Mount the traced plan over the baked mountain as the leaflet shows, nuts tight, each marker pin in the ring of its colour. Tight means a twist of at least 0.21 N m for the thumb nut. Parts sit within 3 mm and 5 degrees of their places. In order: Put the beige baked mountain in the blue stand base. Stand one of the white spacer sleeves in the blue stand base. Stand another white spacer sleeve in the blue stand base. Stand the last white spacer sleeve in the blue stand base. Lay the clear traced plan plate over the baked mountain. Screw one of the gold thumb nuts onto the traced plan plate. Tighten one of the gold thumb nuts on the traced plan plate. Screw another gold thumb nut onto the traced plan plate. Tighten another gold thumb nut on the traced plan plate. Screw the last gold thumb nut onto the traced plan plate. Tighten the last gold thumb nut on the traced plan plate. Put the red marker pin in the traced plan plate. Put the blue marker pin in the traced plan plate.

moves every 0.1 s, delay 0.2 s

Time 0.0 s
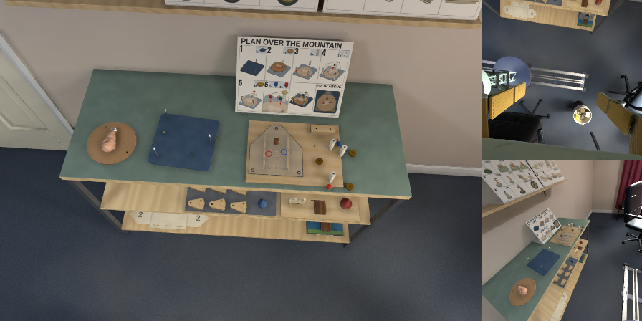C563 R560728228500600502600500496176e482556216

hold
B500495500
B500484500
B500469500
B500457500
B500451500
B500452500
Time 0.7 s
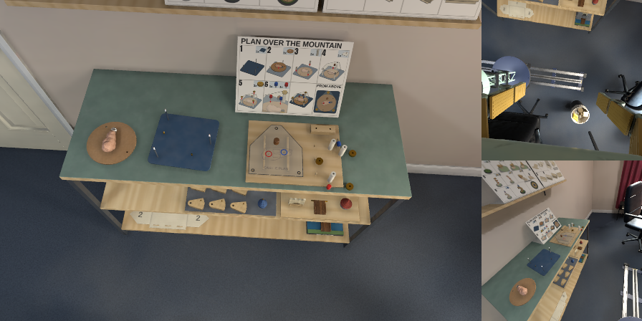C563 R572728228501600502600499496176e494556215

B500460500
B500473500
B500488500
hold
hold
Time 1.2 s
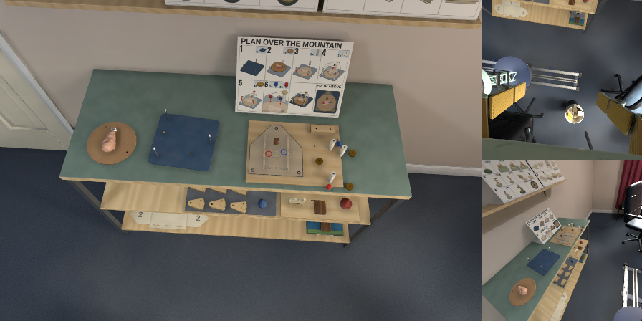C563 R591728227499600502600501496176e513556214

hold
hold
hold
R495501504500498500460
R489502510500495500460
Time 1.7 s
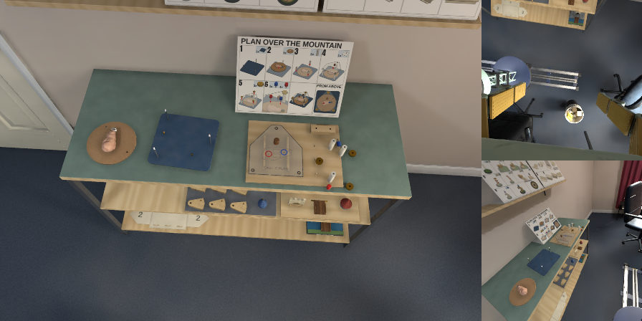C563 R590728227500600502600500496176e512556214

R480502519500492500460
R472503526500488500500
R466506532500486500460
R462508535500484501460
R461508536501484501460
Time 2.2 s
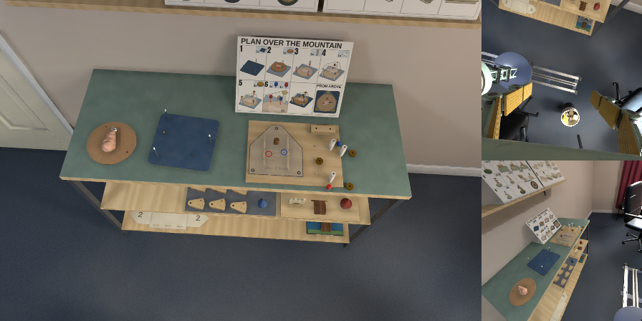C563 R577730238501600501599499514137e506553220

R461507536501484501460
R462507535501484501463
R463507536501484502500
R462506535502484502500
R462506535502483502500
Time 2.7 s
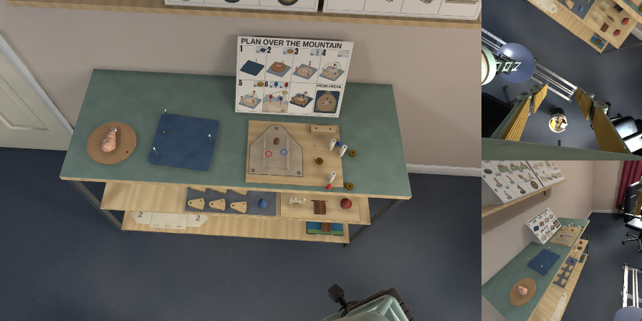C563 R555734257501600500590499543072e497551232

R462506535502484502500
R462507536502484502500
R461507535502484502500
R461507535501484502500
R461507536501484502500
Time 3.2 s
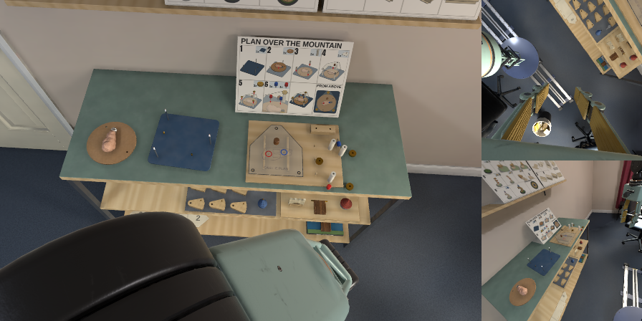C563 R533738276500600500572500569072e489550244

R460507537502484502500
R461507536502484502500
R461507536502483503500
R461507536502483503500
R462507535502484503500
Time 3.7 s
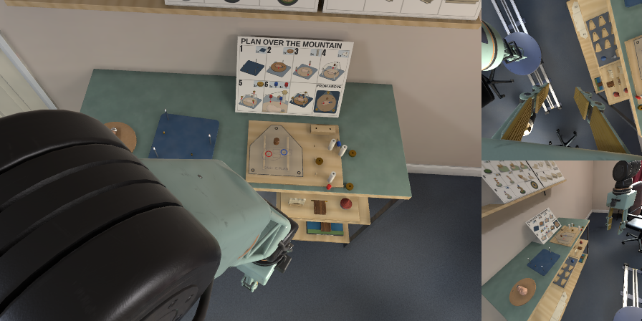C563 R511741295500600499547501588072e479551259

R462508536502484502500
R462509537502484502500
R461509536502484503500
R461508535502484503500
R461508536502483502500
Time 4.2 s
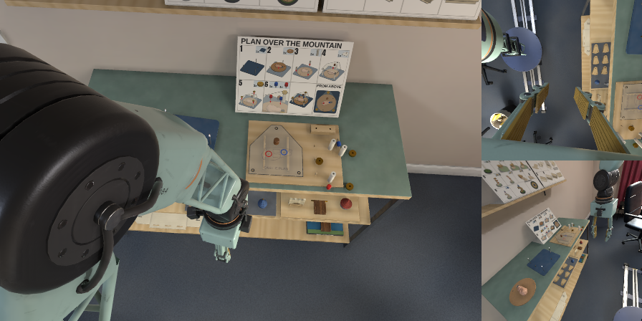C563 R489746313500600499518501598072e468554274

R461507536501483502500
R462507536501484502500
R462507535502484503500
R461507535502484503500
R461506536502484502500
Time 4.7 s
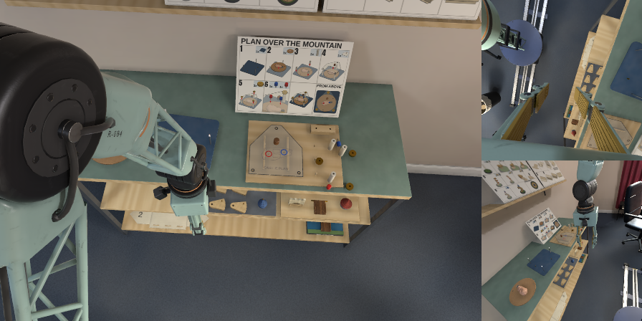C563 R468750331500600498487502599072e455559288

R461506537501484502500
R462506538501484502500
R462507539502484502500
R462508538502484503500
R462508537501484502500
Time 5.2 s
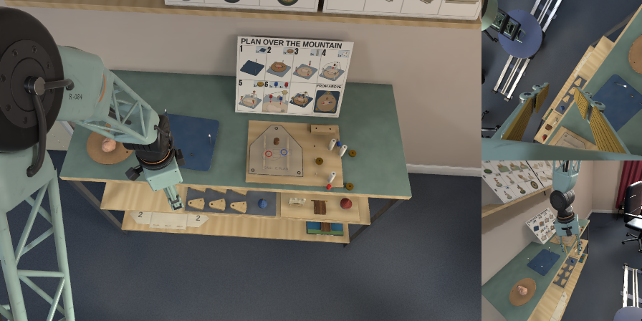C563 R447753350500600498457502590072e441565300

R462508537501483502500
R461508536502483502500
R463507535502484502500
R462507536502484502500
R461508537501484502500
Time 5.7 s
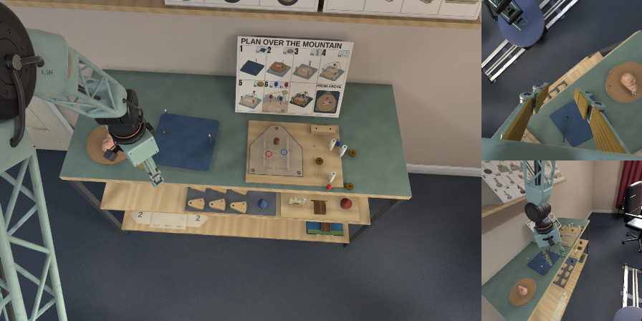C563 R427757369500600497431502572072e428573311

R461507536502484502500
R462508536502484502500
R462508537502484502500
R461508539502484501500
R461508537501484501500
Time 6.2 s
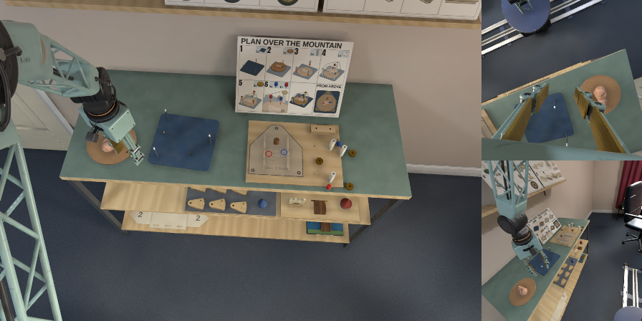C563 R406761388500600497412501548072e414584321

R461508536502484502500
R462508536502484502500
R462508535502484501500
R467512531502486501500
R475517526502489502500
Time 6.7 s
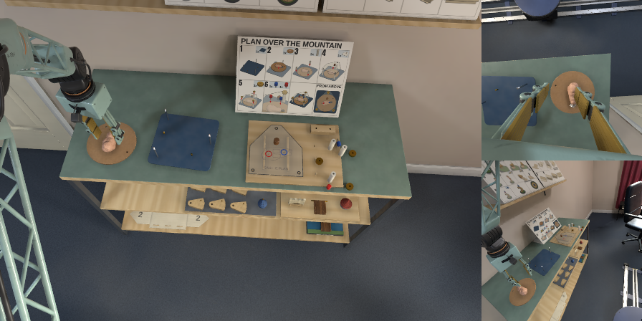C563 R385765406501600496402502519072e401597331

R487515516502494502500
R496511506
R500505501
R502504500502500501500
R501503501
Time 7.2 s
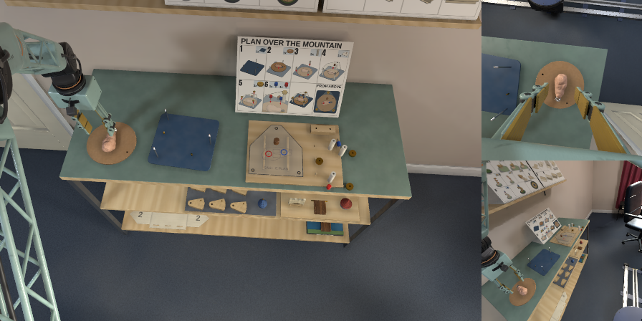C563 R379772413500600497400501508072e397605336

hold
R500501500
hold
hold
hold
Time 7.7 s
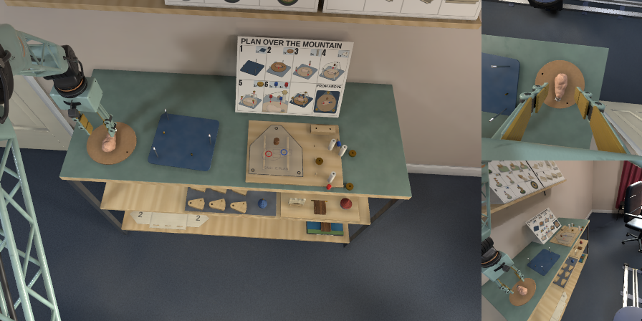C563 R379773414500600498400500508072e397605336

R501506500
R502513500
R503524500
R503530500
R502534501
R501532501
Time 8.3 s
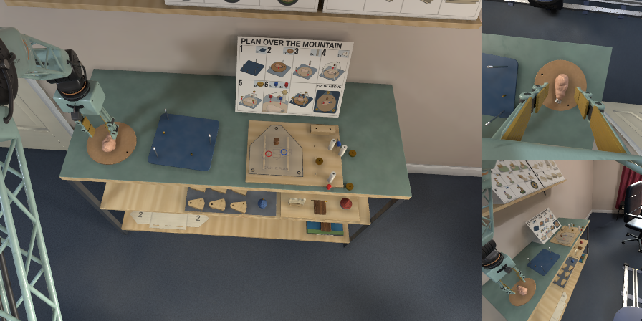C563 R380780413500600498400500508072e397611340

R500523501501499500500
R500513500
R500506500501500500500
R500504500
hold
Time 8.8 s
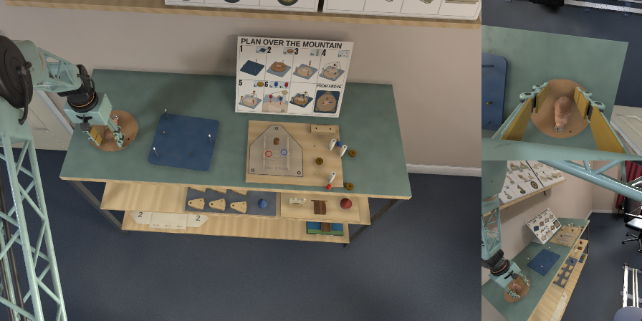C563 R380793414500600498400500507072e396619344

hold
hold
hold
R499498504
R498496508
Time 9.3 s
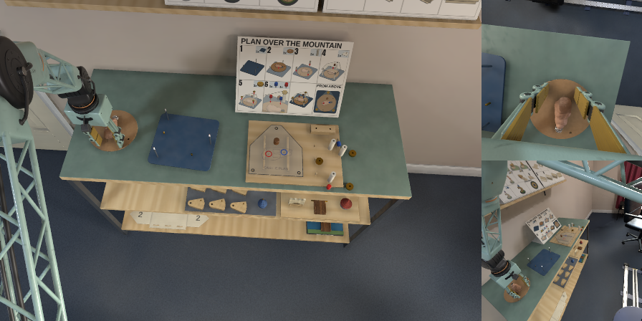C563 R380793414500600498400500507072e396619344

R498495515
R498496522
R499500525500501500500
R500502524
R501503517
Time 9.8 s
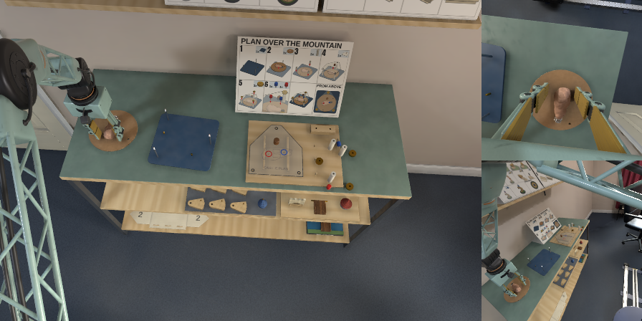C563 R379792423500600497400500508072e396624346

R501504509
R500503504
hold
R500501500
hold
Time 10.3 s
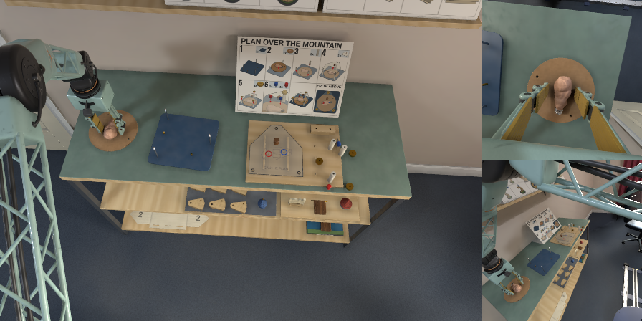C563 R379793428500600497400500508072e397628348

hold
R501500500500500500460
R500500500500500500460
R500500500500500500460
R500500500500500500465
hold
